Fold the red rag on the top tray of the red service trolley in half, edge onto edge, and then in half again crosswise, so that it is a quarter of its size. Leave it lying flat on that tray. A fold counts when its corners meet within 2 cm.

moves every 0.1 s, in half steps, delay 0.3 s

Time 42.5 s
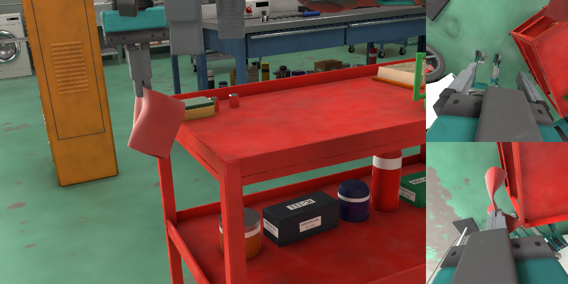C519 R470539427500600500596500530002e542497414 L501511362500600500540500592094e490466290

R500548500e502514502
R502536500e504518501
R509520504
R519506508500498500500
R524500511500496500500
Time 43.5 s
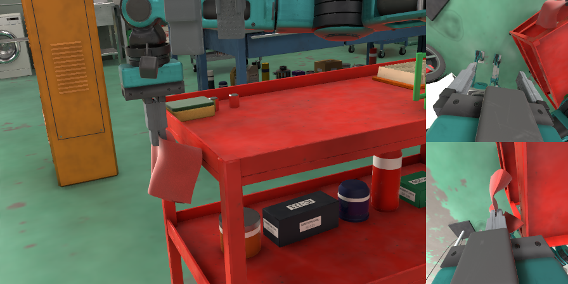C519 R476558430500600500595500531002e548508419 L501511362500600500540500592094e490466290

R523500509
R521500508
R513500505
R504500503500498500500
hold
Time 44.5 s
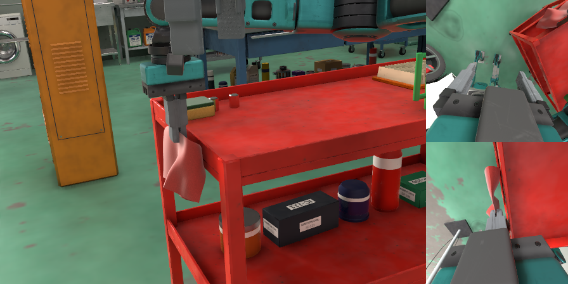C519 R483559433500600499594500535002e556509425 L501511362500600500540500592094e490466290

hold
hold
R492500498506502491500
R482500498510502484500
R478498496512502482500
R480496498511502484500
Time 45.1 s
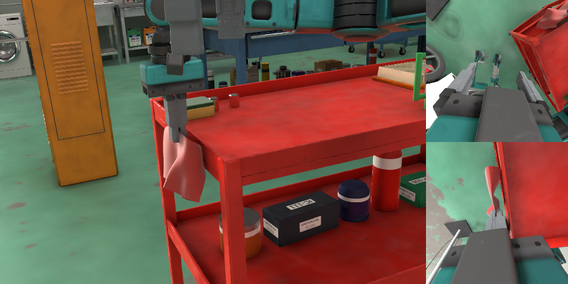C519 R483559433501600500594499534002e556509425 L501511362500600500540500592094e490466290

hold
R496500499502500498500
hold
R500500500
hold
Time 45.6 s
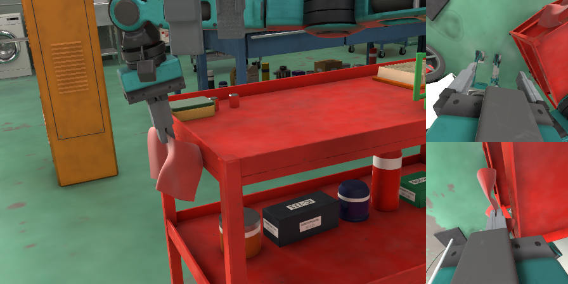C519 R478558432513599508593485532002e544506415 L501511362500600500540500592094e490466290

hold
hold
hold
hold
hold
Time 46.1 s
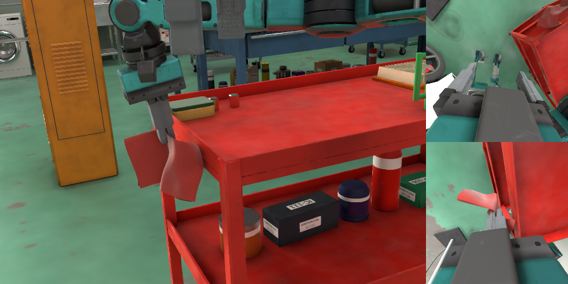C519 R478558432513599508593485532002e544506415 L501511362500600500540500592094e490466290

hold
R500500500500500498500
hold
hold
hold
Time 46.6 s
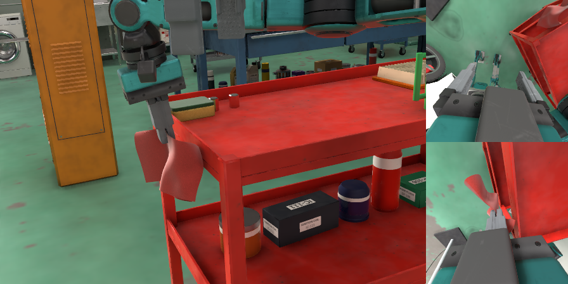C519 R478558432513599508593485532002e544506415 L501511362500600500540500592094e490466290

hold
hold
hold
hold
hold
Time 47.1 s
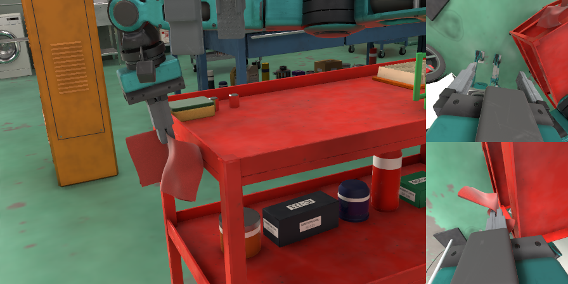C519 R478558432514599508593484532002e543506415 L501511362500600500540500592094e490466290

hold
hold
R498500500502516502500
R496500499502530502500
R494500499502534502500
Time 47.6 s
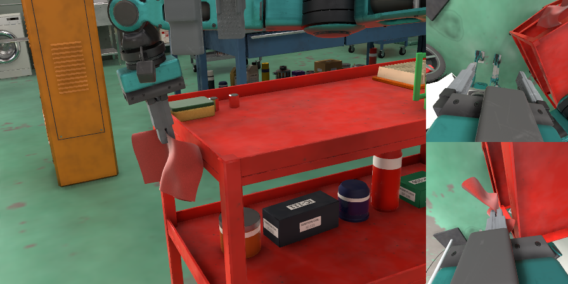C519 R478558432514599508593484532002e543506415 L501511362500600500540500592094e490466290

R492500498504534503500
R494500499504534503500
R495500497504534503500
R494500499504534503500
R494500499502534502500
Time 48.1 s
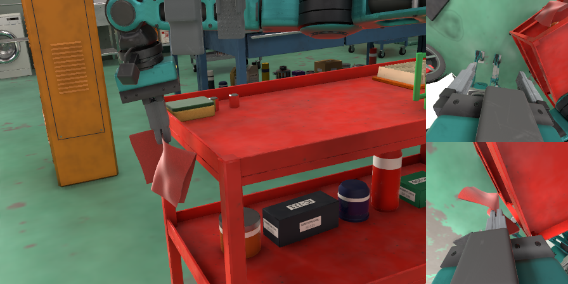C519 R477558432513599506599486505002e542506413 L501511362500600500540500592094e490466290

R494500499502534502500
R494500499504530503500
R496500499502518502500
hold
R500500500500502500500
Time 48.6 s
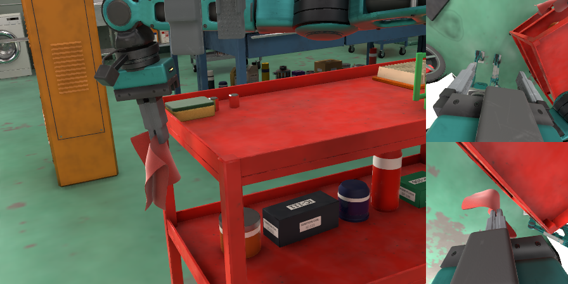C519 R475558432513599505595489472002e540506411 L501511362500600500540500592094e490466290

hold
hold
hold
hold
hold
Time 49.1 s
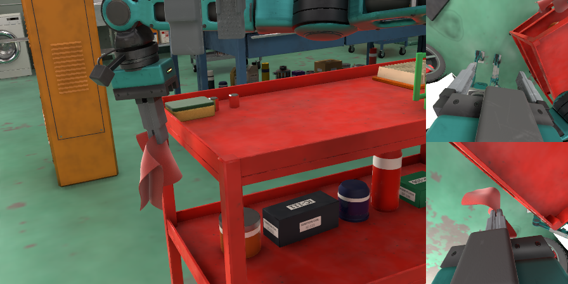C519 R475558432513599504594490467002e539506411 L501511362500600500540500592094e490466290

hold
hold
hold
hold
hold
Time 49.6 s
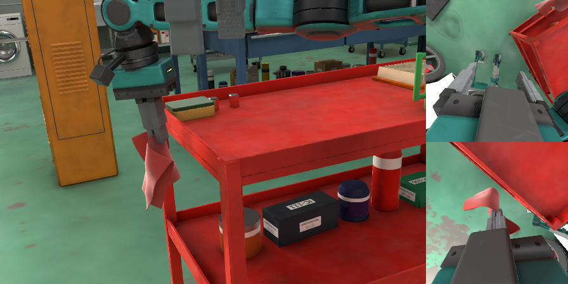C519 R475558432513599504594490467002e539506411 L501511362500600500540500592094e490466290

hold
hold
hold
hold
hold
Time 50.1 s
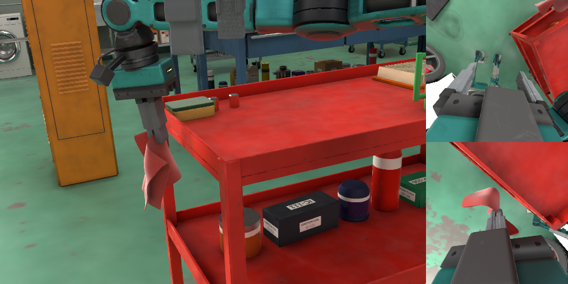C519 R475558432513599504594490467002e539506411 L501511362500600500540500592094e490466290

hold
hold
hold
hold
hold
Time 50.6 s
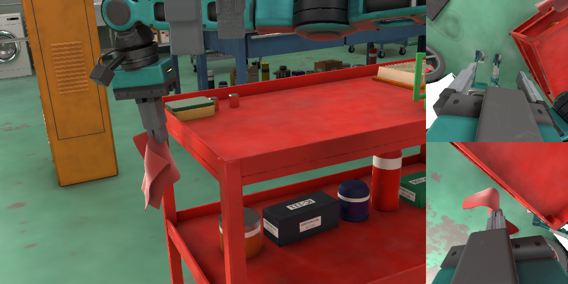C519 R475558432513599504594490467002e539506411 L501511362500600500540500592094e490466290

R508500502500496502500e516496520
R518498504499494504500e532504535
R522498504499494504500e536510534
R520500502499494504500
R518498502499494504500
R520498504499492504500
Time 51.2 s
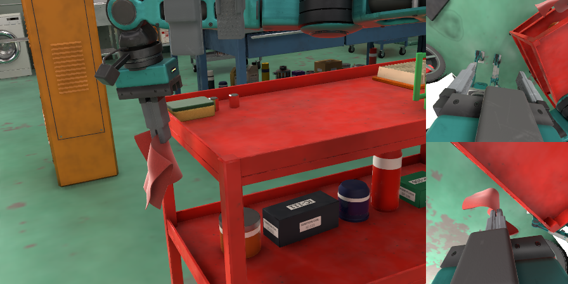C519 R477558432511599505595491469002e543506415 L501511362500600500540500592094e490466290

R515500505499484506500
R511500508498476508500
R506498509498470508500
R502498509496468509500
R500498508496466509500
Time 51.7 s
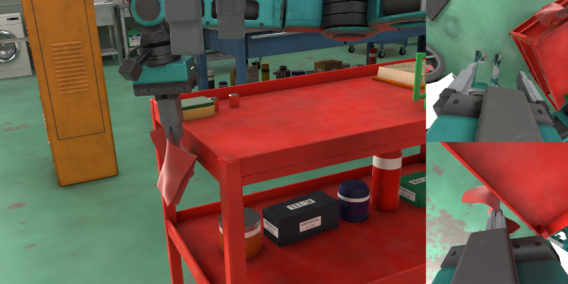C519 R482558433506600505598495479002e552508422 L501511362500600500540500592094e490466290

R500500510496466509500
R500500510494468509500
R500498508492468509500
R500498508492466509500
R500500508492468509500
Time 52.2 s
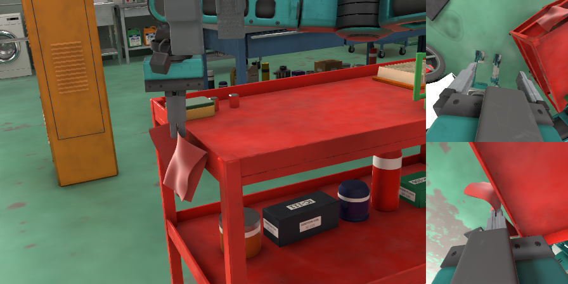C519 R483557436496600502599504509002e558509426 L501511362500600500540500592094e490466290

R499500504495482505500
R500500502500494502500
hold
hold
hold
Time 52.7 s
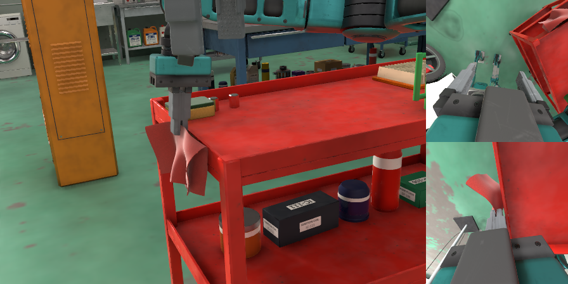C519 R483557438489599493593512535002e561510427 L501511362500600500540500592094e490466290

hold
hold
hold
hold
hold
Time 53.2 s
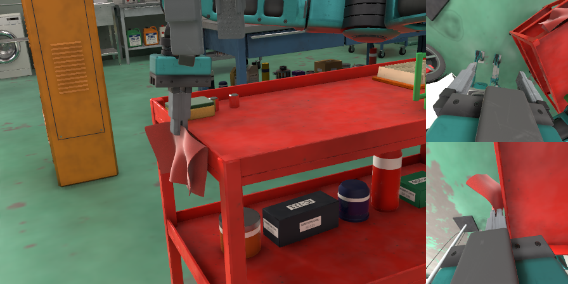C519 R483557438489599494593513536002e561510427 L501511362500600500540500592094e490466290

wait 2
R498498500492502509500
R498494500486502520500
R500492500485502523500e541508519
R498494498485504521500e538506516
R498496500489502514500
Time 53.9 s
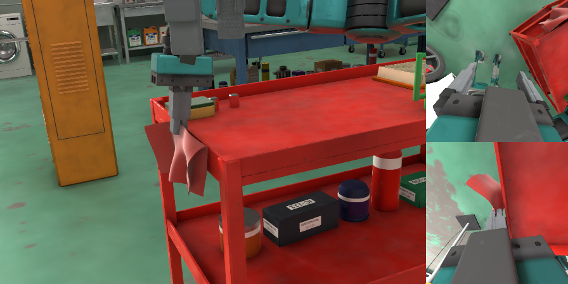C519 R483557438484598490592518534002e562511428 L501511362500600500540500592094e490466290

hold
hold
hold
hold
hold
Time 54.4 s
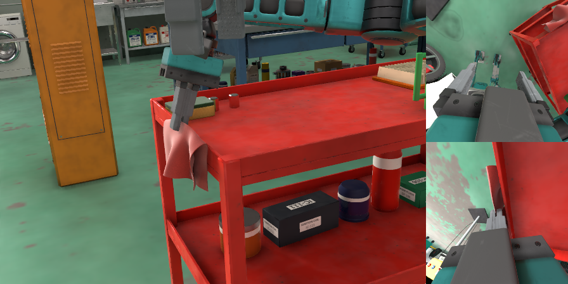C519 R482556438472594482589533531002e569512431 L501511362500600500540500592094e490466290

hold
hold
hold
hold
hold
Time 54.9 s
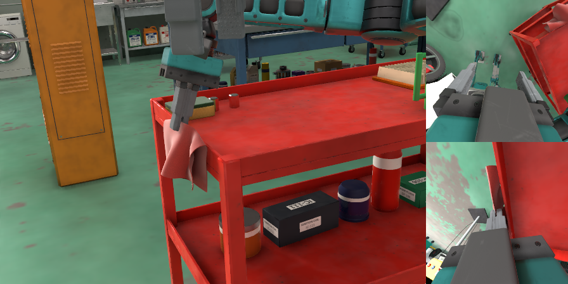C519 R482556438472594482589533531002e569512431 L501511362500600500540500592094e490466290

hold
hold
hold
R504490501504500499500
R507482504508498500500
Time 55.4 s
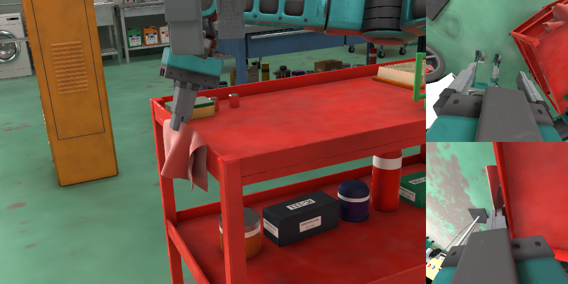C519 R482556437472594482589533531002e569512431 L501511362500600500540500592094e490466290

R511482506508498502500
R515486507505498505500
R517492508500498510500
R517496508497500516500
R514500509494500517500
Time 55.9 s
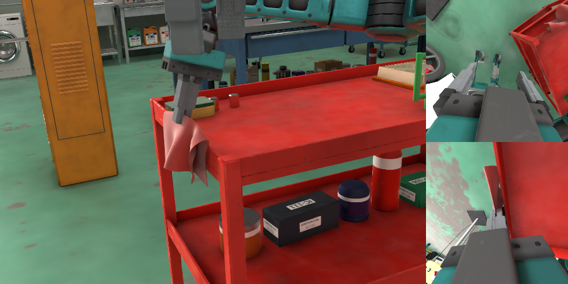C519 R484552438471595486589532533002e571511432 L501511362500600500540500592094e490466290

R515502507494500517500
R517504508494500517500
R516504510492500517500
R514506509492500519500
R513506507492500517500
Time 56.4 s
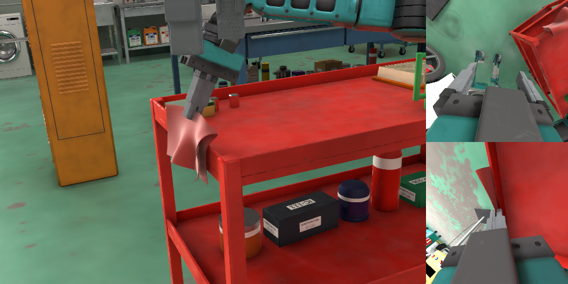C519 R489552440458589483583545532002e582512435 L501511362500600500540500592094e490466290

R507504504496500509500
R502500502
R500500500
hold
hold
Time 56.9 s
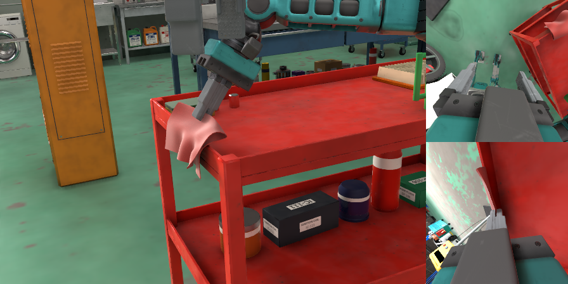C519 R492553442447582479576557529002e592514436 L501511362500600500540500592094e490466290

hold
hold
hold
hold
hold
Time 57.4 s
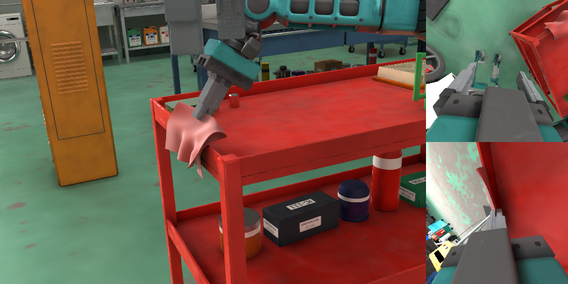C519 R492553442447582479577557529002e592514436 L501511362500600500540500592094e490466290

hold
R500500500500500502500
R504508503496500507500
R509514506496500511500
R513516507495500513500
R512516509495500513500
R512516511496502509500
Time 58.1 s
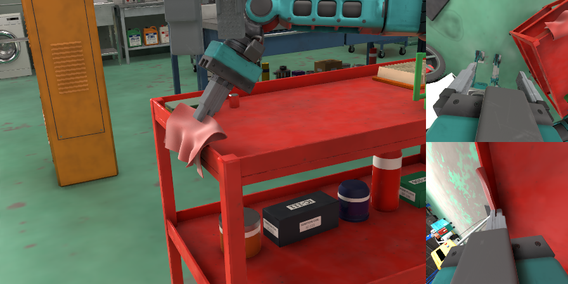C519 R492554443444580478574560529002e594514436 L501511362500600500540500592094e490466290

R512516511
R514516511500502502500
R515514515500504500500
R517508516500504500500
R515504515
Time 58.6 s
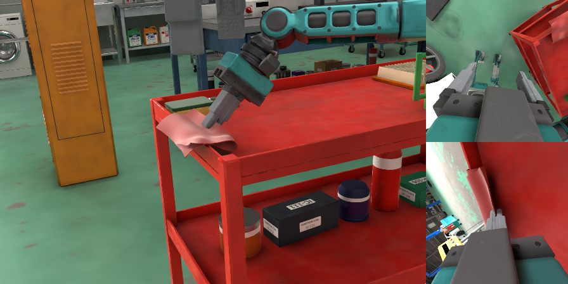C519 R496559445437574476570567526002e600515435 L501511362500600500540500592094e490466290

R509502508500502500500
R504500503
hold
hold
R516500510
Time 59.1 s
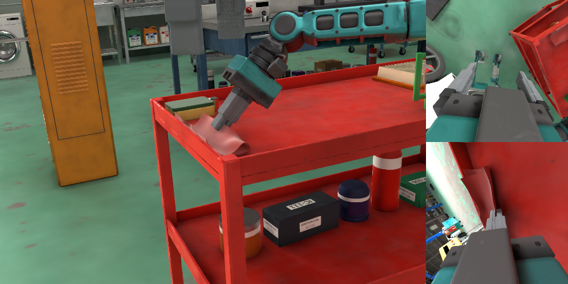C519 R499561448437574478570567524002e603515435 L501511362500600500540500592094e490466290

R533500519500500498500
R540500523
R540500523500500498500
R540500525500500498500
R538500524501500496500
